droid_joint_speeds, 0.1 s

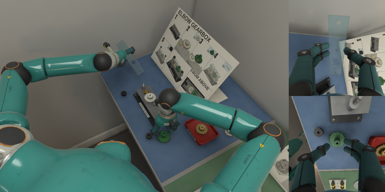R joints 84 46 -74 114 -101 85 -54, 390 -72 56, 0 2 -100, 76 -65 -1, 35, tips 0 -26 145, 12 25 146, -12 25 146. L joints 72 59 -62 102 -152 58 33, 662 205 141, 82 -5 -58, 42 -63 65, 34, tips 0 26 145, 12 -25 146, -12 -25 146. Torso joints 464. Base. Camera -32 -160 895, 54 22 -81, 37 -93 -1

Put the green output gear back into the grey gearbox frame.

[-0.08, -0.06, -0.07, -0.06, -0.12, -0.07, 0.00, 0.73, 0.000, 0.000, 0.000, 0.000, 0.000, 0.000, 0.000, 0.000, 0.000, 0.00, 0.00, 0.00, 0.00, 0.00, 0.00, 0.00, 0.85, 0.000, 0.000, 0.000, 0.000, 0.000, 0.000, 0.000, 0.000, 0.000, 0.000, 0.000, 0.000, 0.00]
